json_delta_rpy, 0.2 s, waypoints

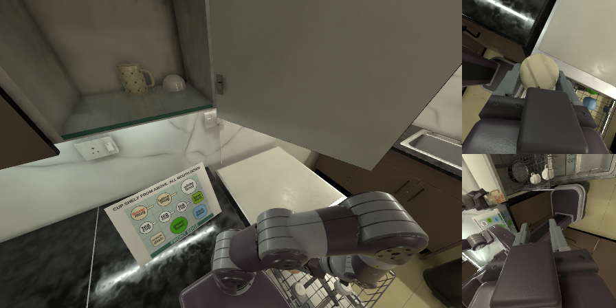R 290 -403 1031, 1 70 -71, -1 -71 -70, 42. L 307 129 956, -19 59 -79, 96 26 -3, 72. Base. Head 60 40. Camera -15 71 1643, 38 66 -64, 87 -50 0

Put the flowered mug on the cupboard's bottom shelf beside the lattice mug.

{"right": {"position": {"x": -0.1, "y": 0.0, "z": -0.1}, "rotation": {"roll": -0.1, "pitch": 0.0, "yaw": 0.0}}, "left": {"position": {"x": -23.1, "y": 38.9, "z": 41.6}, "rotation": {"roll": -1.0, "pitch": 1.3, "yaw": 2.0}, "grip": 0.66}, "base": {"forward": 0.1, "left": 0.0, "turn_left": 0.0}, "head": {"pan": -0.1, "tilt": 0.0}}
